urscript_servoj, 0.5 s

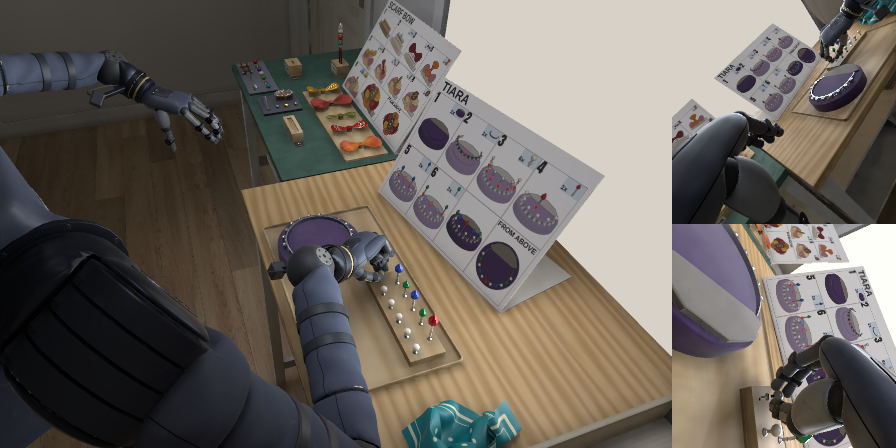R joints 22 26 -50 105 -19 -65 30, 565 -131 47, 43 -35 -83, 87 40 29, 6, tips 15 38 123, 23 59 125, 6 59 125, -10 41 61, -22 40 55. L joints 58 69 -72 75 142 -57 -86, 547 365 145, 15 -31 -94, -41 84 -35, 96, tips 15 12 123, 21 -106 124, 4 -106 125, -13 -107 122, -28 -104 102. Torso joints 772. Base. Camera 7 -477 738, 59 47 -66, 63 -78 1
servoj([0.3766, 0.4464, -0.8743, 1.8271, -0.3284, -1.1295, 0.5255]) # right
rq_move(239) # right
set_thumb([0.015, 0.038, 0.123]) # right
set_index([0.023, 0.059, 0.125]) # right
set_middle([0.006, 0.059, 0.125]) # right
set_ring([-0.010, 0.041, 0.061]) # right
set_little([-0.022, 0.040, 0.055]) # right
servoj([1.0144, 1.2047, -1.2524, 1.3036, 2.4829, -0.9938, -1.4962]) # left
rq_move(0) # left
set_thumb([0.015, 0.012, 0.123]) # left
set_index([0.021, -0.106, 0.124]) # left
set_middle([0.004, -0.106, 0.125]) # left
set_ring([-0.013, -0.107, 0.122]) # left
set_little([-0.028, -0.104, 0.102]) # left
set_torso([0.772])
set_base([0.000, 0.000, 0.0000])

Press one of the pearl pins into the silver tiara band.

servoj([0.3275, 0.4117, -0.9286, 1.7572, -0.6877, -1.0962, 0.6290]) # right
rq_move(241) # right
set_middle([0.006, 0.059, 0.124]) # right
set_little([-0.021, 0.040, 0.055]) # right
set_base([0.000, 0.000, 0.0002])
